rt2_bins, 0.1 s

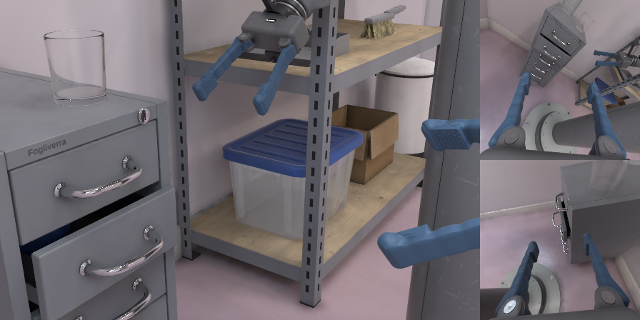R 188 -311 193, 81 14 -57, 20 -98 3, 98. L 322 84 211, 11 -91 -40, -86 -29 42, 124. Camera 736 306 409, -63 -69 -36, -74 68 0

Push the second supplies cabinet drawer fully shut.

0 134 135 124 129 129 120 128 128 128 128 128 128 128 0
